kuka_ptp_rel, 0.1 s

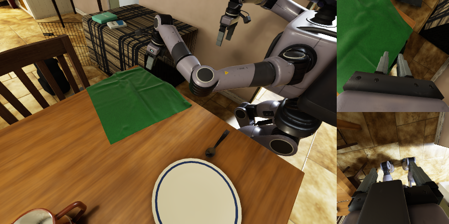R joints 103 6 -85 86 103 -97 81, 403 18 889, 0 0 -100, 0 -100 0, 94. L joints 74 53 -56 79 -114 96 39, 558 420 835, 27 9 -96, 36 -93 1, 26. Torso joints 207. Camera 40 888 1278, 42 -51 -75, -73 -68 6

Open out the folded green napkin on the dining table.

L: PTP_REL {A1 -0.70, A2 1.46, A3 0.46, A4 1.51, A5 0.49, A6 1.19, A7 3.90}
L: GRIP(65.8)
